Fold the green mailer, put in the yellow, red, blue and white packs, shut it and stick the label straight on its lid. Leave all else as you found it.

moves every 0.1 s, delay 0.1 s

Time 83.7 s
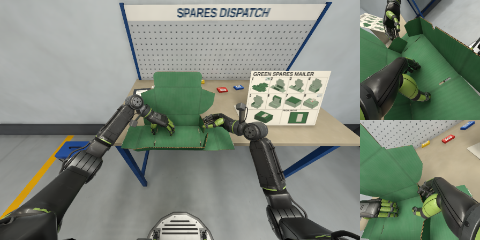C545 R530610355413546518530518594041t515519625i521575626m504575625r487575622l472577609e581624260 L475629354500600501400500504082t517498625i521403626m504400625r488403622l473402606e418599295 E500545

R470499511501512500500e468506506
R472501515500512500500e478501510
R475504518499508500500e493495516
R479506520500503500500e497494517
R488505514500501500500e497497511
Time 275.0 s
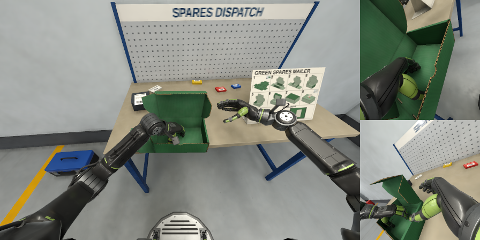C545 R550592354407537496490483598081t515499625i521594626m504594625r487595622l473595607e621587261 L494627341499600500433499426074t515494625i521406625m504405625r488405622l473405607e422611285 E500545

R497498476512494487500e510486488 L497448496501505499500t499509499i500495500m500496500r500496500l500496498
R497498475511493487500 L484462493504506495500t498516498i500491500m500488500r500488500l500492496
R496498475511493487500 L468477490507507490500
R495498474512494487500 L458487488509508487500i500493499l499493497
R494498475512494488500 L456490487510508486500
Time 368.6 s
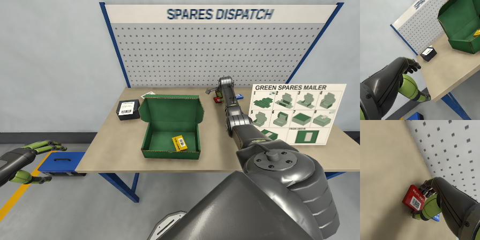C545 R575629434537593506487499599055t515510625i520580625m504579626r487575621l472577609e559591333 L395596296508590542484543411080t515501624i521406625m504406626r487405622l473404607e380578181 E465545

Rt504549485i500475495m500486496
Rt503546486i500474495m500484496
Rt503547484i500471493m501481495r500497500l500496500
Rt503545484
Rt503541487i500474495m501482496l500497500
Rt502535490i500477496m500484496
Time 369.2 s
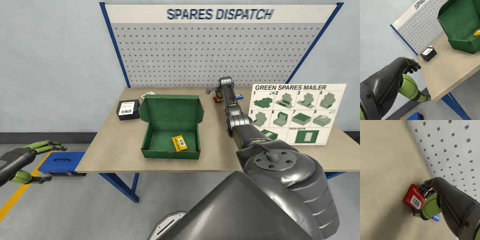C545 R575629435537593506487499599052t516514624i521580625m504580626r487572621l473573609e559591333 L395596296508590542484543411080t515501624i521406625m504406626r487405622l473404607e380578181 E465545

Rt501530493i500480497m500486497
Rt501525496i500483498m500488498
R500496498t500521497i500485498m500489498
R500488498t500519497i500487498m500488497
R501479499t501519497i499488499m500490498
R500475499t501525496i499486498m500489498
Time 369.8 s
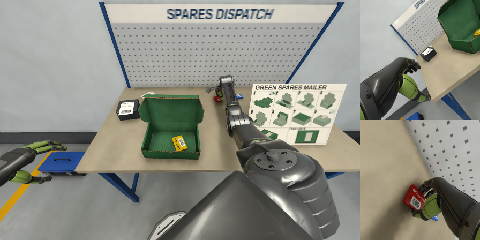C545 R575625434537593505487500599053t515511624i521579625m504579626r487571621l473573609e560590333 L395596296508590542484543411080t515501624i521406625m504406626r487405622l473404607e380578180 E465545

R500481498t503537491i499480496m500486497
R500490498t504545486i500475494m501483495
hold
Rr500499500l500499500
Rt503541488i499476495m500483496
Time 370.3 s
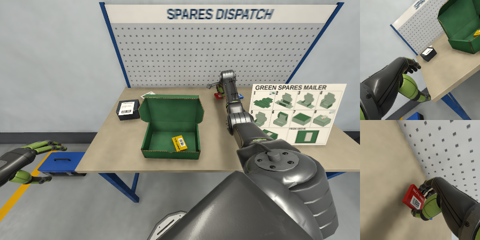C545 R574620434537593505487500599052t515513624i522579625m505579626r487571621l473573609e560589334 L395596296508590542484543411080t515501624i521406625m504406626r487405622l473404607e380577180 E465545

R495491494t502534492i499480496m500486497
R485479485500500502500t502528494i499483497m500488497
R478472477500500503500t501522497i499486498m500489498
R476470474500501504500t501517498i499489499m500490498
R477471472501500505500t501515498i499490499m500491498
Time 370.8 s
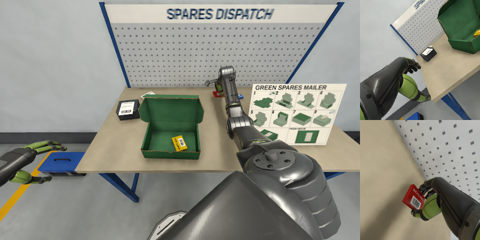C545 R566610426534594505487499599053t515511625i521579625m504579626r487570621l473572609e560594331 L395596296508590542484543411080t515501624i521406625m504406626r487405622l473404607e380577180 E465545

R478472471501500506500t501519498i500489499m500491498
R479473470502500507500t502527496i500485498m500489498e493512494
R480474469503499507500t503539490i500479496m500485496
R481475467503498507500t504545486i499476494m500484495
R482476465504498508500t503544487
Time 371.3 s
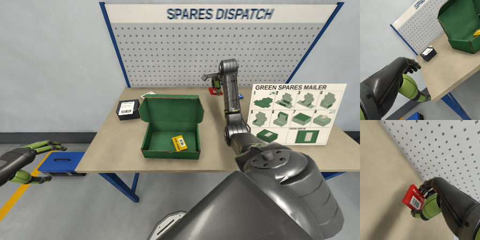C545 R556597412523597511486492599052t516512624i521579626m504579626r487570621l473572609e559600328 L395596296508590542484543411080t515501624i521406625m504406626r487405622l473404607e380577181 E465545

R482478464505498509500t503541489i499476495m501484496
R483479462505497510500t502537490i500478495m501484496
R488484470504497508500t502531493i500481497m501487497
R495492485t501525496i500485498m500489498
Rt500520497i499488498m500490498
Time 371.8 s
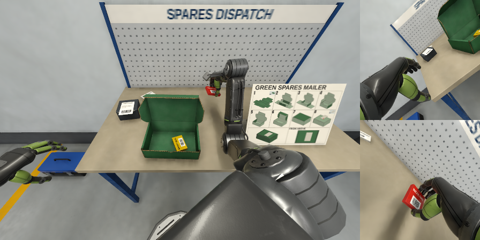C545 R547587396508598521484481597052t516512625i521579626m504579626r487570621l473572609e556607323 L395596296508590542484543411080t515501624i521406625m504406626r487405622l473404607e380578181 E465545

Rt500516498i499489498m500491498
R500499500t500515498i499490499
Rt501522497i500488499m500490498
Rt502534493i500482497m500487497
R500498499t503546486i500475494m501483495
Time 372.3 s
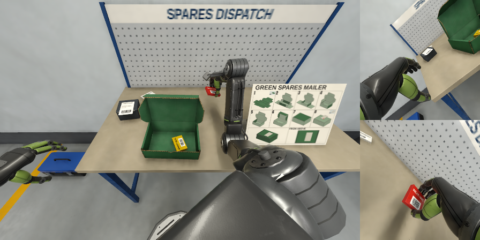C545 R547588396508598520484482597053t515511624i521579626m504579626r487570621l473572609e556607323 L395596296508590542484543411080t515501624i521406625m504406626r487405622l473404607e380578181 E465545

R500498499t503545486
Rt503543487i499476494
Rt503539489i499477495m500484496
Rt502534492i499480496m500486497
Rt501526495i499484497m500488497 B499501500
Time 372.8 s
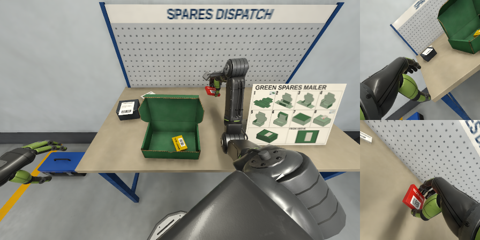C545 R547587396508598520484482597052t515512624i521579626m504579626r487570621l473572609e556607323 L395596296508590542484543411080t515501624i521406625m504406626r487405622l473404607e380578181 E465545

Rt501517498i499489498m500491498 B493505497
Rt500513499i499491499m500492499 B483513493
Rt500512499i499492499 B471522488
Rt501518498i500490499m501491498 B462529485
Rt502529495i500485498m501489497 B456533483
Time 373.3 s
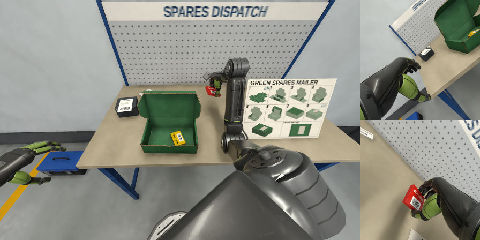C545 R547588394508598520484482597053t515510624i521578626m504578626r487570621l473572609e556607321 L395596294508591542484542411080t515501624i521406625m504406626r487405622l473404607e380577178 E465545

Rt503542489i500478496m501486496 B455534482
Rt504546486i499476494m500485495 B457533482
Rt503544487 B463528485
Rt503541489i499477495m500484496 B472521489
Rt502536491i499479495m501485496 B483512493
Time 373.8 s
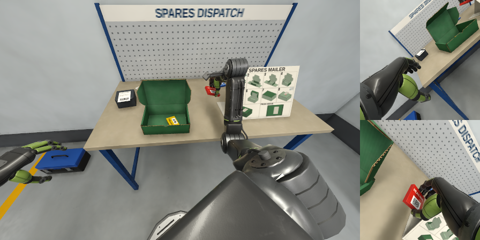C545 R547587396508598520484481597051t516513624i521579626m504579626r487570621l473572609e555607327 L395595296508590542484543411080t515501624i521406625m504406626r487405622l473404607e380578184 E465545

Rt501529494i500483497m501488497
Rt501522497i500487498m501490498
Rt500517498i500489499m501491498
Rt500515499i499490499
Rt500516498
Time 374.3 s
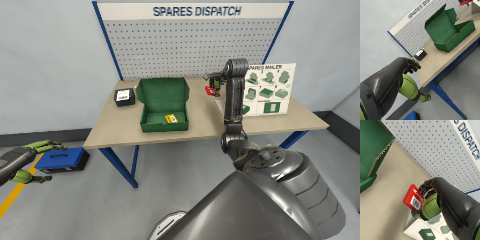C545 R547588396508598519484482597053t515511625i521579626m504578626r487570621l473572609e555607322 L395596296508591542484542411080t515501624i521406625m504406626r487405622l473404607e380578180 E465545

Rt501524496i499487498m500490498
Rt502537492i499482497m500488497
Rt504546486i499476494m500484496
hold
Rt503543488
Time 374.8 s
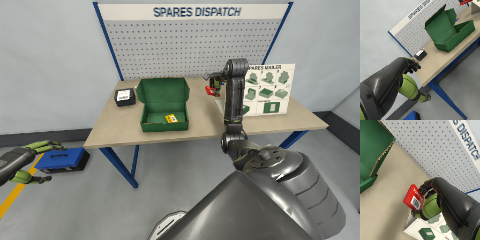C545 R547587396508598520484482597051t515512624i520579626m504578626r487570621l473572609e556607323 L395596296508590542484543411080t515501624i521406625m504406626r487405622l473404607e380578181 E465545

R496501492502501500500t503539490i500477495m501485496
R485507476506502499500t502533492i500479496m501489497
R474512464509503498500t501525495i500483497m501491498
R468513461509504497500t500518497i500487498m501493498
R465513463508504497500t500513499i499490499m500495499
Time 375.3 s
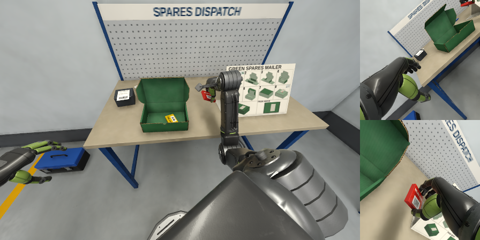C545 R537592384512594530487471595051t515513624i521580626m504576626r487570621l473572609e552617312 L395596296508590542484543411080t515501624i521406625m504406626r487405622l473404607e380577181 E465545

R463512468507504498500t500510499i499491499
R461510472506504498500t500515498i499488498
R458509475505503497500t501523497i499485498m500493499
R456508478503503497500t502534492i499479496m501490498
R454506483502503498500t503540489i499476495m501489497
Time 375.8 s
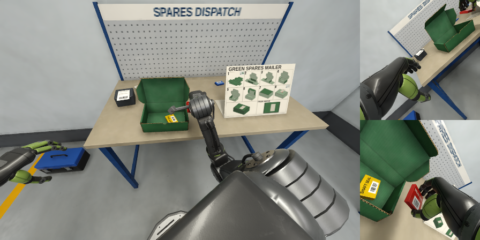C545 R515598369520590540492461592051t515512624i520579626m504576626r487570621l473572609e543625301 L395596296508590542484543411080t515501624i521406625m504406626r487405622l473404607e380578181 E465545

R453504487501502498500t503538490r500499500
R452503490500502498500t503536491i500477495
R452502493t502532493i500479496
R452500497498501499500t502527495i500482497m500490498
R452499500t501521497i499485498m500492498
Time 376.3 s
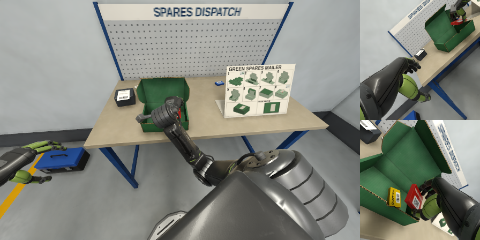C545 R491600365524589540494461592050t515513624i521580626m505577626r487569621l473572609e528623300 L395596296508590542484543411080t515501624i521406625m504406626r487405622l473404607e380578181 E465545

R451498502497500499500t501517498i499488498m500493498e464483508
R456500507495500499500t501514499i499489499m500494499e472479517
R467505516493500499500t501515498i499488498e480479519
R479514525490500499500t501522497i499485498m500493499e485482514
R491524530487500500500t502531493i499481496m500491497e490486511
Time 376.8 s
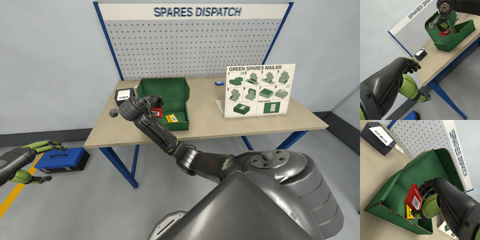C545 R467603371528592528494472596051t515512625i521579626m504576626r487569621l473572609e509612308 L396596296508590542484543411080t515501624i521406625m504406626r487405622l473404607e381578181 E465545

R498534529485500500500t503535492i500479496m500490497
R501542522485499500500
R502541514487499500500t502532493i500480496
R502531507490500500500t502530494i499482497m501490497
R502521504494500501500t502527495i499483497m501491497
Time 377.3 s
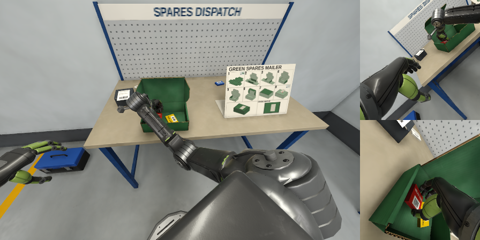C545 R466621380529595506494496600050t515513624i521579626m504576626r487569621l473572609e507609310 L396596296508590542484543411080t515501624i521406625m504406626r487405622l473404607e380577181 E465545

R502516502497500501500t501524496i499485498m500492498
R502514500499500500500t501515498i500491499m500495499
Rt500503500i500498500m500499501
Rt500499500i500502500m500502501r500502500l500502500
R504504501t500497500i500504500m500504501r500504500l500504500
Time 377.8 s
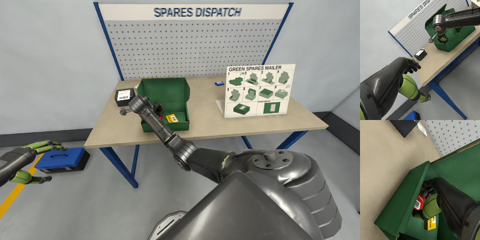C545 R465627381529596503493499600053t515510625i521581626m504576625r487570621l473572609e508610310 L396596296508590542484543411080t515501624i521406625m504406626r487405622l473404607e381578181 E465545

Rt500494500i500508500m500510501r500512500l500512500
Rt499488499i500512499m500518500r500516501l500519499
Rt499490499i500508499r500517500
Rt500496500m500507500r500512500
Rt500501500m500499500l500502499
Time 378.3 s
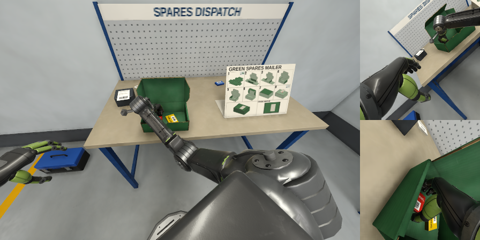C545 R466628381529596502494500600079t515499624i521592625m504593625r487588622l472592608e508610309 L396596296508590542484543411080t515501624i521406625m504406626r487405622l473404607e380578181 E465545

Rt500503500m500498500
Rt500502500i500499500
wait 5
R502499500
hold
R502500500
hold
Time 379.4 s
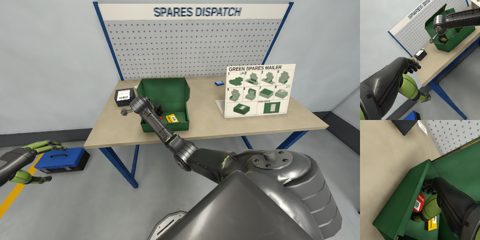C545 R466628381529596502494500600075t515502624i521591625m504592625r487592622l473590609e508610309 L396596296508590542484543411080t515501624i521406625m504406626r487405622l473404607e380577181 E465545

hold
R502482500
R502464500
R501452498503500500500
R503450494506500501500t500497500i500503500m500503500r500503500l499506498
